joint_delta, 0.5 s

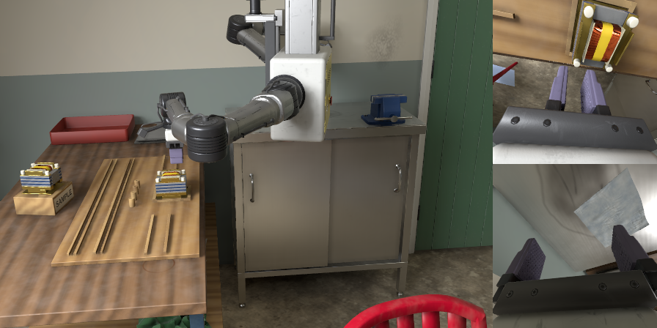R joints 115 29 70 119 67 86 29, 48 -623 283, 0 0 -100, 0 100 0, 94. L joints 81 74 -79 135 89 -93 -102, 358 315 153, 0 0 -100, 29 -96 0, 22. Torso joints 307. Base. Camera -195 1794 703, 20 -92 -35, -98 -21 -2

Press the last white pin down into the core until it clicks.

L572445517416562442477500 B500500500
